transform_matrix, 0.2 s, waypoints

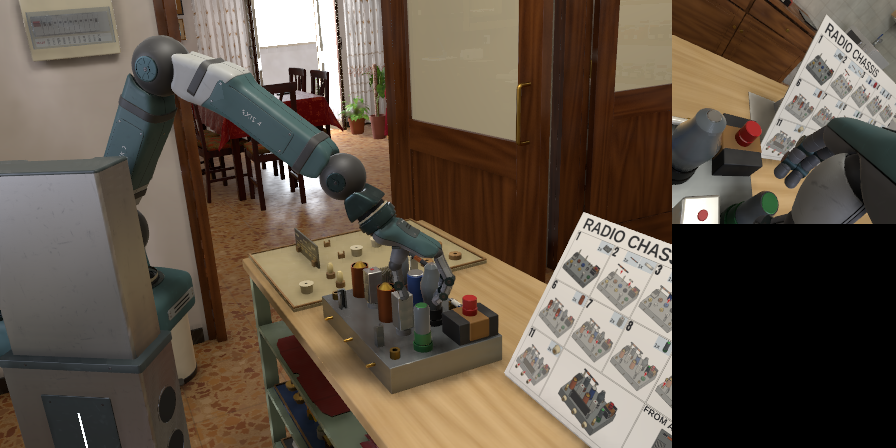R 5 -575 970, -1 -1 -100, -11 -99 1, 40, tips 15 20 124, 21 74 125, 4 75 125. Base. Camera -944 -660 1422, 92 21 -32, 20 -98 -8
matrix: 0.994 -0.109 -0.010 0.005 -0.109 -0.994 -0.011 -0.575 -0.008 0.012 -1.000 0.970; gripper: 0.040; thumb: 0.015 0.020 0.124; index: 0.021 0.074 0.125; middle: 0.004 0.075 0.125
base: 0.000 0.000 0.000

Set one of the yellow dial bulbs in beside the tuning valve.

matrix: 0.994 -0.108 -0.006 0.023 -0.108 -0.994 -0.008 -0.562 -0.005 0.008 -1.000 1.000; thumb: 0.014 0.019 0.124; index: 0.021 0.073 0.125
